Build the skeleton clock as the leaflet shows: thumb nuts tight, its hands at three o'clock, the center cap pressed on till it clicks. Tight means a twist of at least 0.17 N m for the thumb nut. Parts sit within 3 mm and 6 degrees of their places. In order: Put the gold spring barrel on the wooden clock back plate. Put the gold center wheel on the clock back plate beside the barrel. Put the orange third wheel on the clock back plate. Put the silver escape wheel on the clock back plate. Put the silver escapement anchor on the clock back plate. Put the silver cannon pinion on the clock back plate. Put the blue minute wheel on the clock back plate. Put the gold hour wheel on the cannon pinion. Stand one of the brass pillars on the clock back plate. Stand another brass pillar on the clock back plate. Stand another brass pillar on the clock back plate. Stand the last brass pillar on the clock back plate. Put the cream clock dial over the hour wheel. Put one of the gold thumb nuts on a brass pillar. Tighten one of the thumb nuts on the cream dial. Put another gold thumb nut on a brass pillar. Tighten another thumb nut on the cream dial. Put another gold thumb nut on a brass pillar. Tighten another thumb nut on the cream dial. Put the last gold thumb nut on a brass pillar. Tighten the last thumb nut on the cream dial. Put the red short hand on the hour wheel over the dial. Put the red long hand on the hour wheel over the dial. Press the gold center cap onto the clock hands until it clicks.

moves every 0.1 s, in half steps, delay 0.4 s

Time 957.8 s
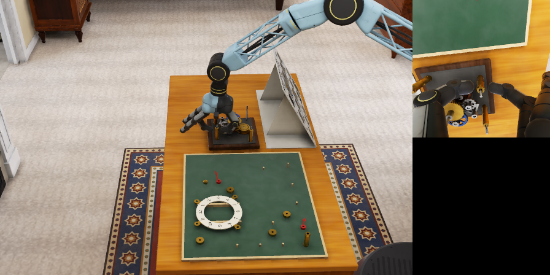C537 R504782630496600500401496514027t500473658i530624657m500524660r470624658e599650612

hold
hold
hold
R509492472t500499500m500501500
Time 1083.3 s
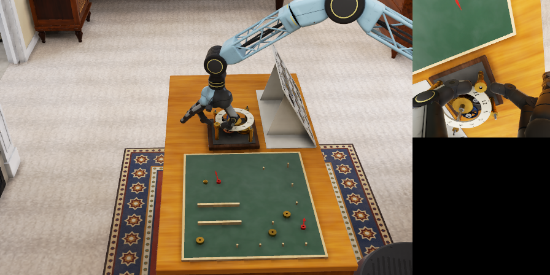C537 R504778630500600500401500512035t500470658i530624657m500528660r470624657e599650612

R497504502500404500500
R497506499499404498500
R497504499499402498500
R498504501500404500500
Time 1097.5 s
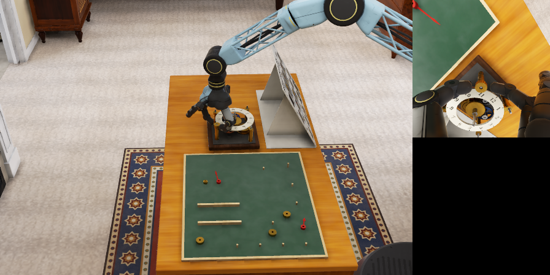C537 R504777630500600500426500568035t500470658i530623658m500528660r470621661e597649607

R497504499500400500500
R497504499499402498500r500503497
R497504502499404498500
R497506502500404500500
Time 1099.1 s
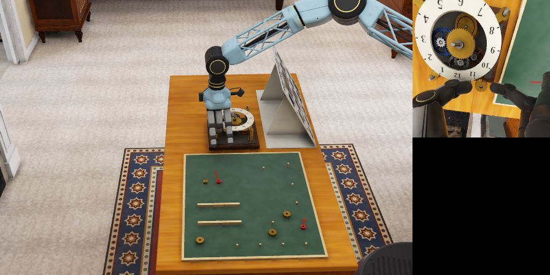C537 R503778631501600500530500405034t500470658i530625657m500527660r470625657e606661631

R496504500t500502500m500499501
Rt500505500m500496501
R497504502500500500500m500495500
Rt500504500m500495500
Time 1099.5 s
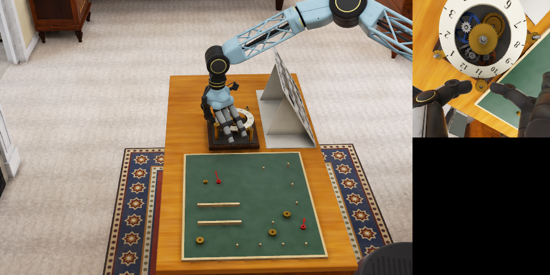C537 R503778630501600500560500420034t500470658i530625657m500527660r470625657e607662633

Rt500503500m500495500
Rt500503500m500495500
Rt500503500m500500499
Rt500499499m500498499
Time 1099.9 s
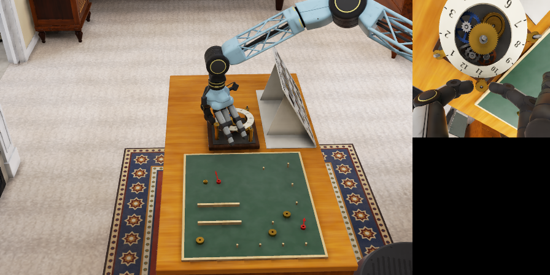C537 R503778630501600500560500420026t500474658i530625657m500523660r470625657e607662633

Rt500501498i500498502m500493497r500498502
Rt500504497i500493506m500488495r500493506
R498504501500506500500t500507496i500493506m500485492r500493506
R497502502500534500500i500492506m500486493r500492506
R497502502500564500500t500508497i500492506r500492506
R497502502500582500500i500492506r500492506
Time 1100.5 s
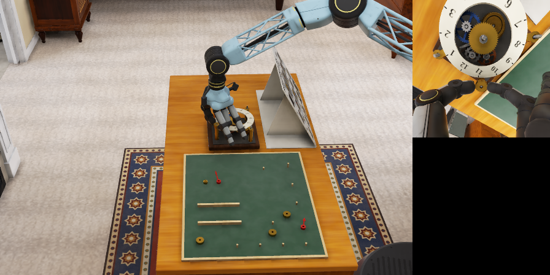C537 R503778630500600500560500420020t500476657i530623659m500520660r470623659e607662633

R497502502500586500500t500507497i500492505r500492505
R497502502500586500500i500492505r500492505e502470485
R498502501499586498500i500492505r500492505
R498502501499586498500i500492505r500492505
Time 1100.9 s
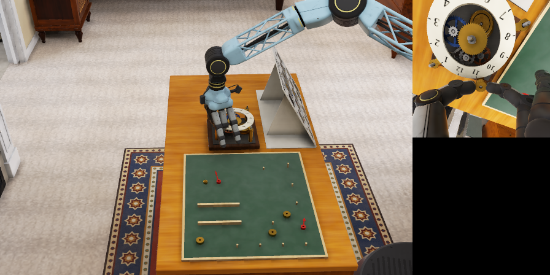C537 R503778630500600500528500404019t500477657i530613667m500519660r470613666e606660630

R498502501500580500500i500492504r500492504
R498502501500552500500
R498502501500522500500
Ri500497501r500496501
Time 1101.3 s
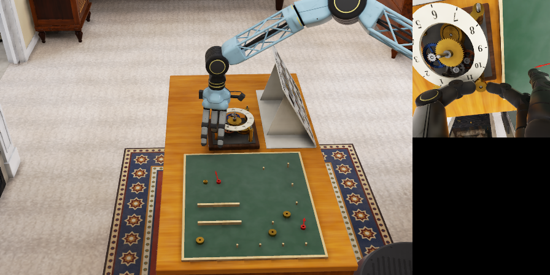C537 R504778631501600499468500405019t500477657i530603673m500519660r470603673e604657626

hold
hold
R497502499500532500500
R497502499500566500500
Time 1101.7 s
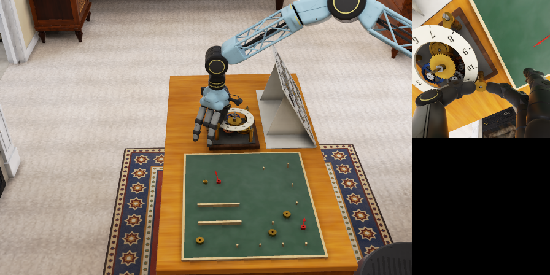C537 R504778631501600500447500415019t500477657i530597675m500519660r470596675e603656624

R497502499500586500500
R497504499500580500500
R497502499500552500500
R497502499500522500500
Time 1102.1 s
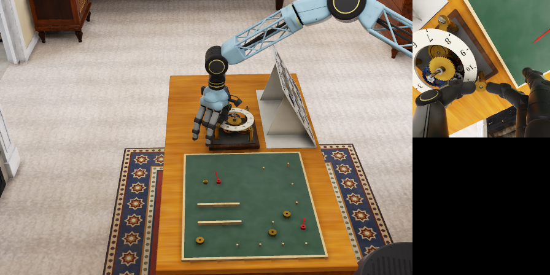C537 R504778631500600500430500428019t500477657i530595676m500519660r470594676e602655622

hold
hold
R499504498500532500500e508478498
R499504498500566500500
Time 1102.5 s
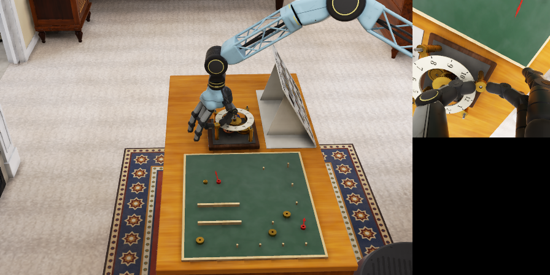C537 R504778631500600499408500460019t500477657i530595676m500519660r470594676e601653618

R497504499500586500500
R496502498500582500500
R496502498500554500500
hold
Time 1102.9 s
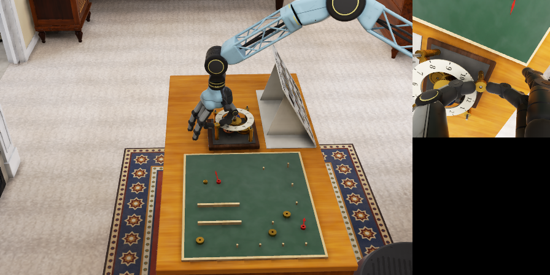C537 R504778631500600499401500487019t500477657i530595676m500519660r470594676e601652617

hold
hold
R496502498500534500500
R496502498500566500500
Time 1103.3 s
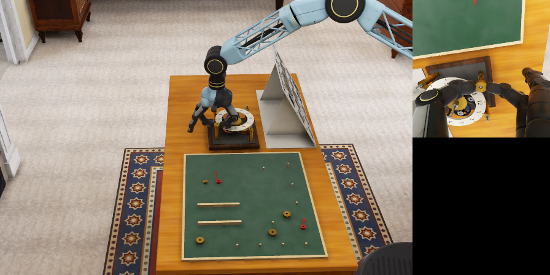C537 R504778631500600499402500519019t500477657i530595676m500519660r470594676e599651613

R496502498500586500500
R498502497502582499500
R496502498502554499500
R495502496500522500500
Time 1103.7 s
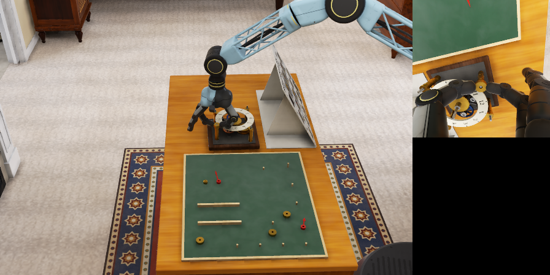C537 R504778631500600499411500545019t500477657i530595676m500519660r470594676e598650611

hold
hold
hold
hold
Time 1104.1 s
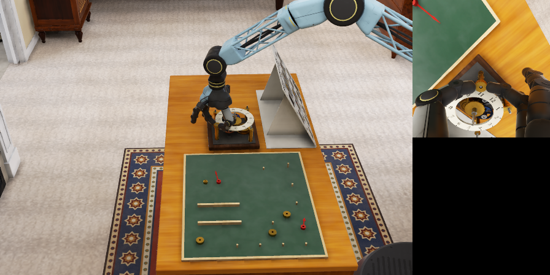C537 R504778630500600500429500571019t500477657i530595676m500519660r470594676e597649607

hold
hold
hold
hold
hold
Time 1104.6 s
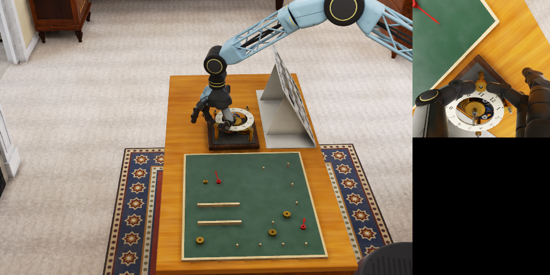C537 R504778630500600499429500571019t500477657i530595676m500519660r470594676e597649607

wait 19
Rt500509496m500484492r500501500
R496504498502502499500t500511494m500480489
R496504498502508499500m500479489
R496504498500514500500t500512494e509480499
R496502498500518500500e509480499
R496504498500518500500
R495504496500512500500
hold
hold
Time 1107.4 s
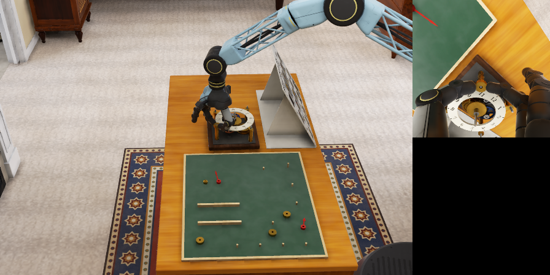C537 R504778630500600499436500577018t500478657i530595676m500519660r470595676e597649607

hold
hold
hold
hold
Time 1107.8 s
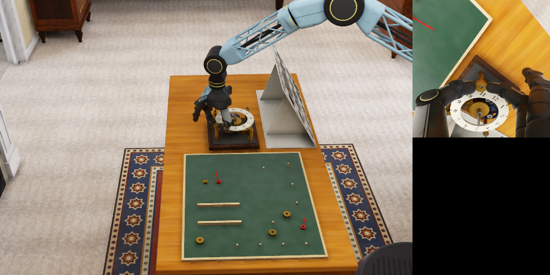C537 R504778630500600499439500579018t500478657i530595676m500519660r470595676e597649607

hold
hold
hold
hold
hold
hold
hold
Rm500478488
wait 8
Rt500511495m500479488
Rt500505498m500489495
Rt500499500m500499500
Rm500500501
Rm500500499
Rt500499499m500500499
Rt500498500m500500499
Rt500494501i500504498m500505500r500504498
Rt500494501i500515492m500507500r500515492
Ri500520488m500506499r500520488
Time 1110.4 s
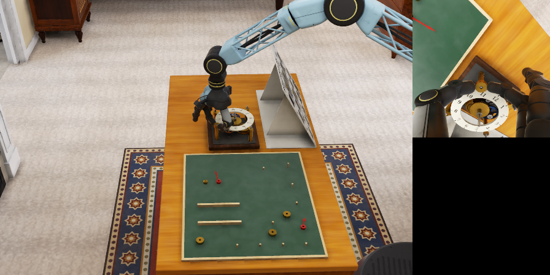C537 R504778630500600499439500579022t500476657i530595676m500522661r470595676e597649606

Rt500498500i500519488m500502499r500519488
Ri500515489r500515489
Rm500499500
R497504502500476500500i500506495r500506495
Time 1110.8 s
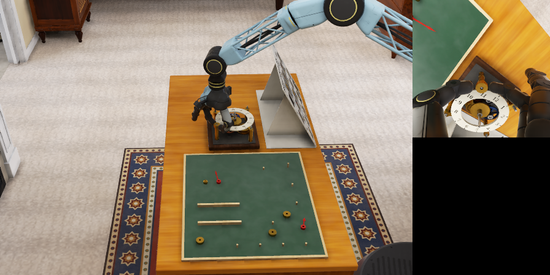C537 R504778630500600499439500579034t500471657i530608669m500528660r470608669e597649606

R497504502500438500500
R497504502500410500500
R498504501500400500500i500501499r500501499
R498504501500400500500
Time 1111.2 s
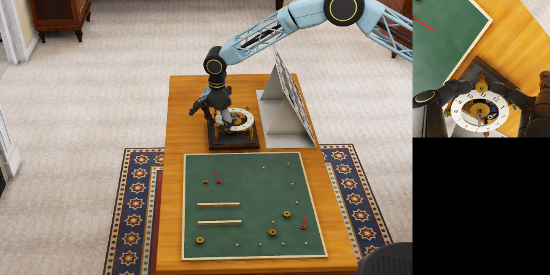C537 R504778630500600499435500576034t500470657i530622659m500528660r470622659e597649607

R498504501500400500500
R497504502500400500500
R498504501500400500500e523498538
R498502501500426500500e521496532
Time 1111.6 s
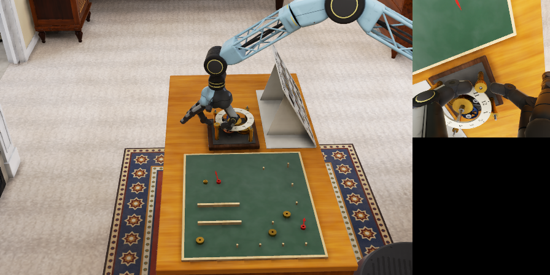C537 R504778630500600500402500521034t500470657i530624657m500527660r470624657e599650613

R498504501499462498500e515490517
Re509484504
hold
Rt500504500m500497500
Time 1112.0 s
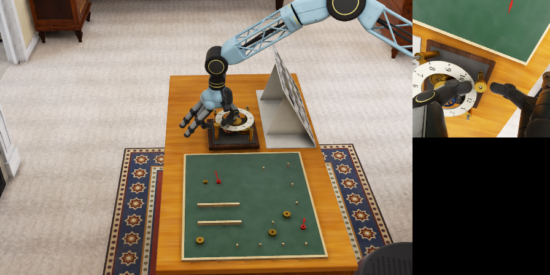C537 R504777631500600500411500454034t500470657i530624657m500527660r470624657e602653619

Rt500505500m500495500
hold
Rt500503500m500495500
Rt500502500m500496500
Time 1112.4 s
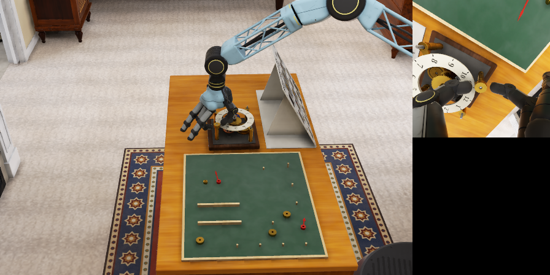C537 R504778631501600499412500453031t500472657i530624657m500526660r470624657e601653620

Rt500502500m500496500
Rt500503500m500501500
Rt500501499i500499501m500496498r500499501
Rt500506497i500495504m500488494r500495504
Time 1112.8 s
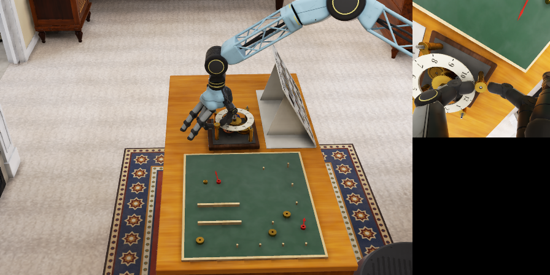C537 R504778631501600499412500453022t500476658i530624657m500521660r470624657e602653620

Rt500510494i500493506m500480489r500493506
R498504501500510500500t500511495i500492506r500492506
R498502501500524500500t500512494i500492506m500481490r500492506
R497502499500534500500t500512495i500492506r500492506
R497502499500538500500i500492505r500492505
R498504501500538500500i500492505m500481490r500492505
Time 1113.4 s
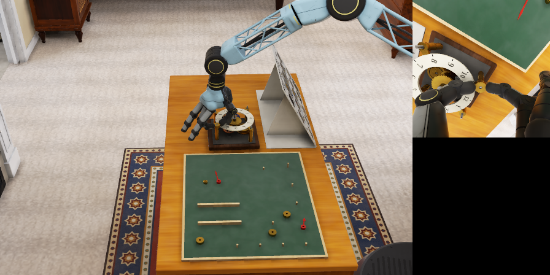C537 R504778630501600499411500455018t500477657i530618662m500518659r470618662e601653619

R498504501500538500500i500492505r500492505
R498504501500530500500i500492505m500480490r500492505
Ri500492504r500492504
Ri500491504r500491504
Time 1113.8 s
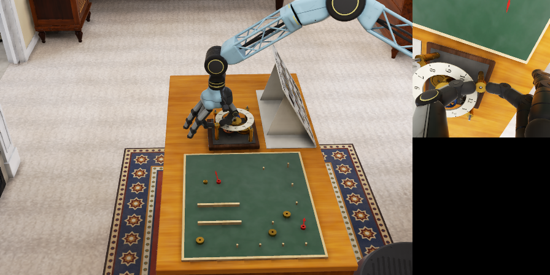C537 R504778630500600499402500479017t500478657i530608669m500519659r470608669e601652617

hold
hold
hold
hold
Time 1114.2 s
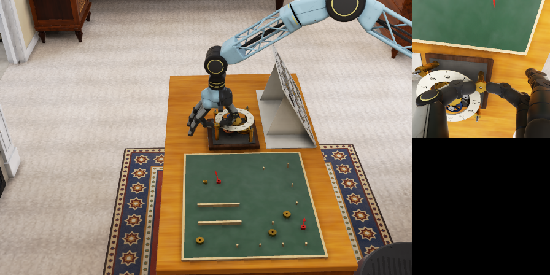C537 R504777630500600499400500491017t500478657i530597675m500519660r470597675e600651616

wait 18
Rt500509496m500481490
Rt500504498m500491496
Rt500499500m500499500
Rm500501500
Rt500499500
Rt500499500
Rt500498500i500502499m500501500r500502499
Rt500494501i500507497m500506499r500507497
Rt500493501i500518490m500506499r500518490
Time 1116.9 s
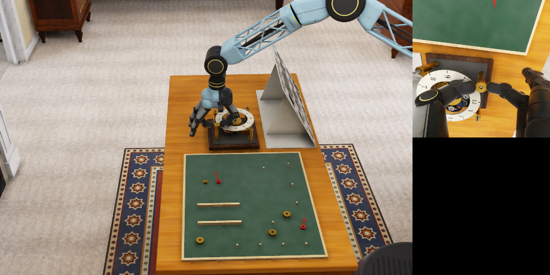C537 R504777630500600499400500491021t500477657i530595676m500521660r470595676e600651616

Rt500496501i500520488m500505500r500520488
Ri500519488m500501500r500519488
R496504500500474500500i500513491r500513491
R496504500500436500500t500501500i500508494r500507494
R497504502500408500500r500503497
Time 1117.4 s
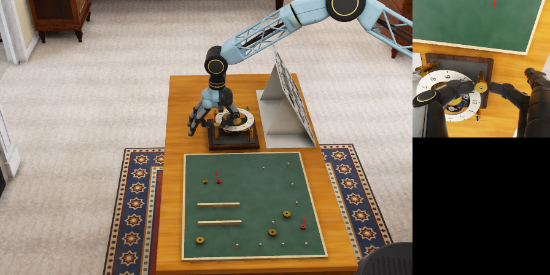C537 R504778630500600499400500492032t500471657i530607670m500526659r470607670e600651616

R498504501500400500500r500503497e524500537
R497504499500400500500i500501499r500503497e525502538
R496504500500402500500
R497502502500402500500r500503497
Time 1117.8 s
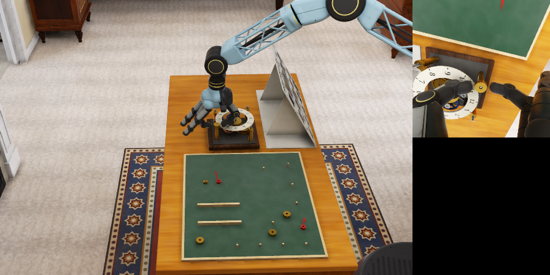C537 R504778631500600500406500465032t500471658i530623658m500527660r470622660e601653619

R497506499500404500500r500503497
R498506501500406500500
R497504502500406500500r500503497
R497502502500406500500r500503497
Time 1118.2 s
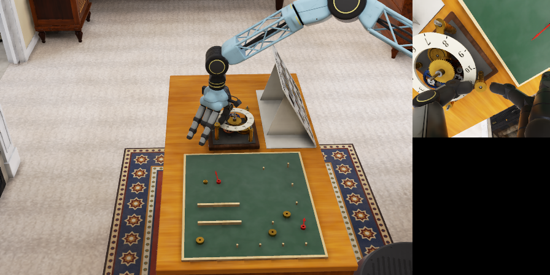C537 R504777631500600500451500413032t500471658i530624657m500527660r470620661e604656625

R496504500500406500500r500503497e521506532
R497506499499406498500r500507494
R497504502499418498500
R496504500500450500500r500508493
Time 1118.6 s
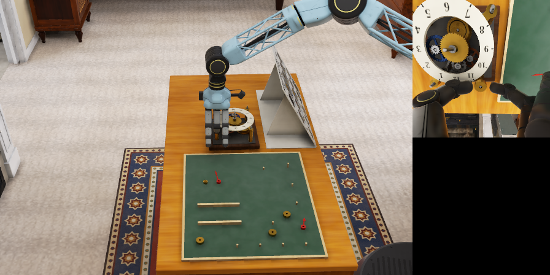C537 R504777631500600500516500401032t500471658i530624657m500527660r470619662e606659630

Rr500503497
R497508499
R498510501
R497510502
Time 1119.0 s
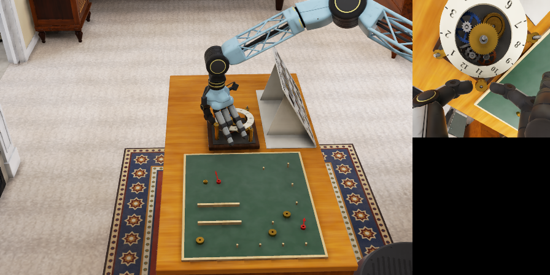C537 R503778630501600500571499429032t500471658i530624657m500527660r470624657e607663634

R497506502
hold
hold
R498504501
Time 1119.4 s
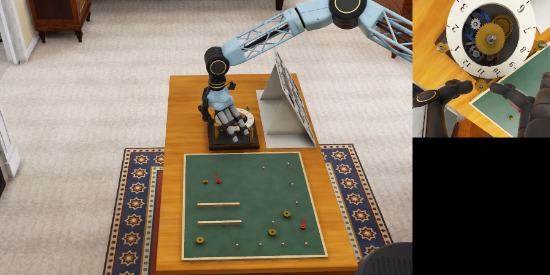C537 R503778630501600500571500430032t500471658i530624657m500527660r470625657e607664634

R500506500t500504500m500496500
Rt500505500
Rm500496500
Rt500503500m500496500
Rt500498500m500496500
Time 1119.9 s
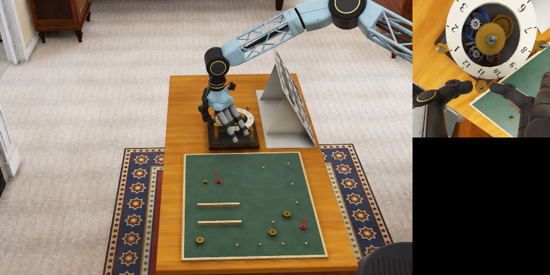C537 R503779630501600500571500429030t500472658i530624657m500526660r470625657e607664634

Rm500496501
Rt500501499m500497499r500499501
R497504502500508500500t500507497i500496503m500490495r500494505
R497506502500520500500t500512494i500493506m500483490r500493506
R497504502500526500500t500512494i500493506m500482489r500492506
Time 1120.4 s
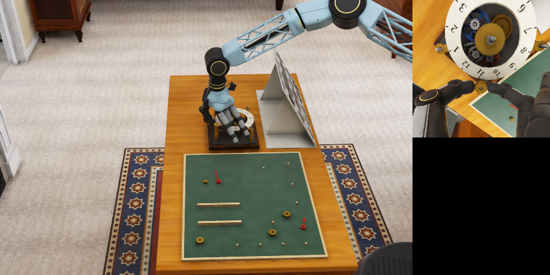C537 R504779630501600500571500429023t500474658i530624657m500520660r470625657e607664634

R497504502500526500500t500512495i500492506m500481490r500492506
R497502502500526500500i500492506r500492506
R498502501500524500500i500492506r500492505
R497502499500516500500i500492505r500492505
Ri500492505r500492505
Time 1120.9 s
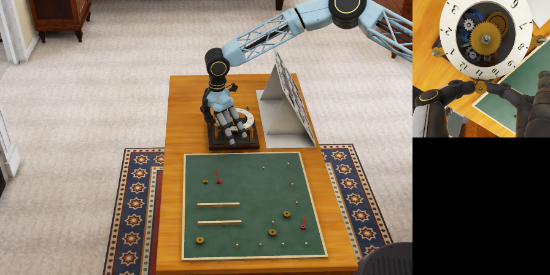C537 R504779630501600500561500421018t500477657i530618663m500519658r470617663e607663633

Rr500492505
Ri500494503r500492505
Rr500493504
Ri500495502
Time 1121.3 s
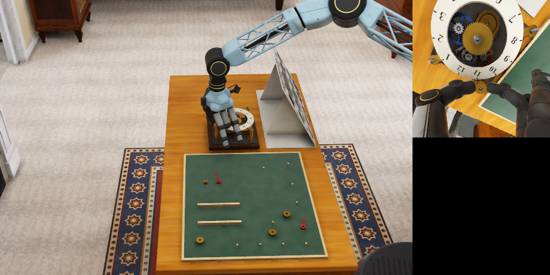C537 R504779630500600500550500413018t500478657i530606671m500519659r470606670e606662632

Ri500495502
Ri500495502
hold
hold
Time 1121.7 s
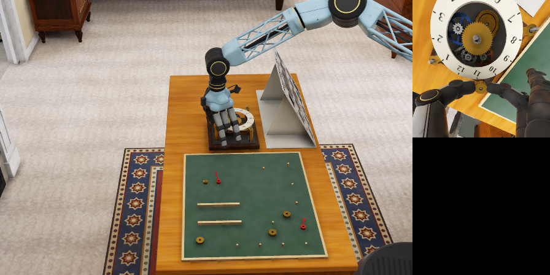C537 R504779630500600500550500414018t500478657i530599674m500519659r470597676e606662632

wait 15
Rt500508496m500486494
Rt500502499m500496499
Rt500499500m500499500
Rm500500499
Rt500500499m500500499
Rt500499499m500501499
Rt500497500m500503500
Rt500494500i500511494m500507500r500510494
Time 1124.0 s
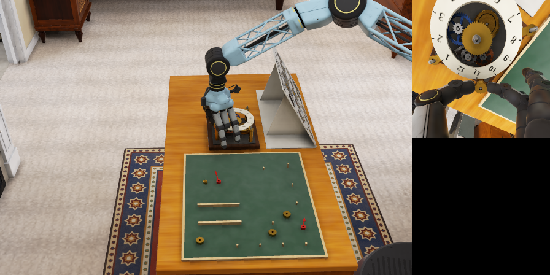C537 R504779630500600500550500414021t500476658i530595676m500520660r470597676e606662632

Rt500493501i500517491r500516490
Rt500497501i500517490r500520487
Ri500515490m500501501r500517488
Rt500501500i500513490r500512491
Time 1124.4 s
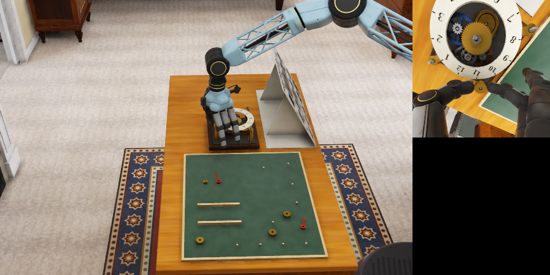C537 R504779630500600500550500413030t500472657i530601673m500525659r470602673e606662632

Ri500510492
R497496502i500506495r500504497
R497486502
R497468502
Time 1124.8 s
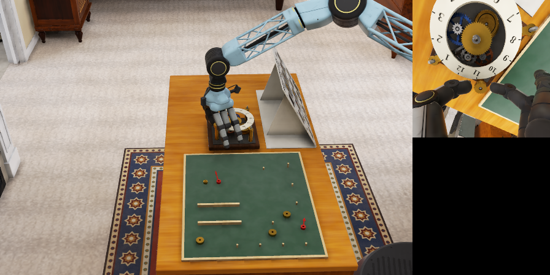C537 R504779630500600500550500413034t500470658i530618662m500527660r470621660e606662632

R497462502i500501499
R496472500
R497492499r500501499
hold
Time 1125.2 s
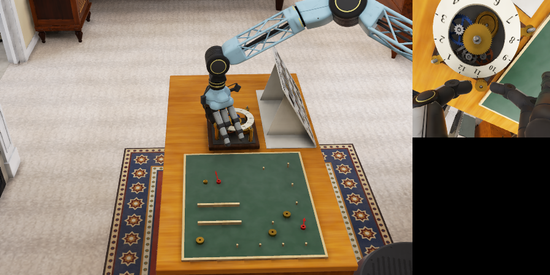C537 R504774630500600500550500413033t500470658i530624657m500527660r470624658e607660632

hold
R496502498500502500500
R493498481499510498500t500499500m500501500r500502498e509482499
R490492460499520498500
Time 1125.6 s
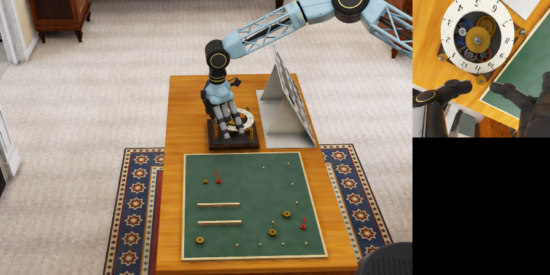C537 R504772630500600500550500413033t500470658i530624657m500527660r470623658e608658631

R489486446500528500500
R488484442500530500500m500501500
R489490443500532500500
R491500442499534498500
R489506443500534500500
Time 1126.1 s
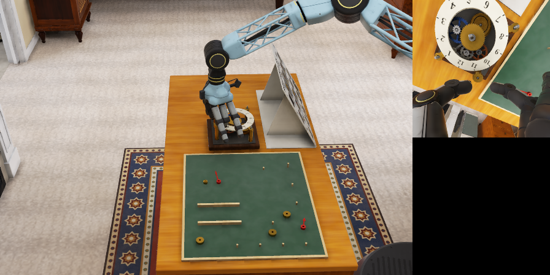C537 R502770624501600500539500408035t500470658i530624657m500528660r470623659e606656629

R488506442500536500500
R492506444500536500500
R493506441497536499500
R490504441498536501500e497474472
